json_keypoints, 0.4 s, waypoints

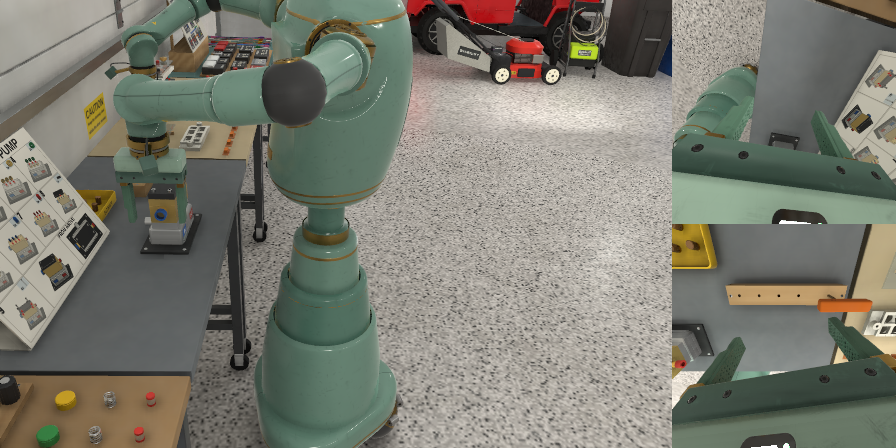R 433 -316 1026, 0 0 -100, 2 -100 0, 110. L 398 328 1070, 0 0 -100, 98 -21 0, 77. Base. Camera 331 1276 1567, -24 -84 -49, -97 25 4
{"right": {"points": [433.7, -316.4, 1146.2, 432.2, -251.3, 1026.3, 434.2, -381.3, 1026.1]}, "left": {"points": [397.9, 328.1, 1189.9, 445.6, 318.0, 1070.0, 350.8, 338.0, 1069.7]}, "base": [0.0, 0.0, 0.000]}

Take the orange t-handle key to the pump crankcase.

{"right": {"points": [436.6, -403.2, 1125.5, 449.5, -339.8, 1005.4, 423.2, -467.2, 1005.7]}, "left": {"points": [398.0, 328.3, 1189.7, 445.8, 318.2, 1069.9, 351.0, 338.3, 1069.5]}, "base": [0.0, -0.1, 0.000]}
